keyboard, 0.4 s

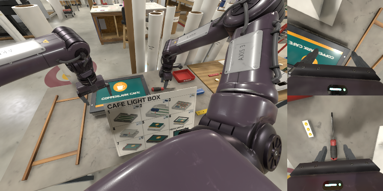R 152 504 528, 0 100 0, 19 0 -98, 55. L -235 403 313, 0 100 0, -85 0 -53, 110. Base. Head -32 50. Camera 1461, 0 77 63, 100 0 0

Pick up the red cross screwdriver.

R> a1 f11 w2 e1 x5
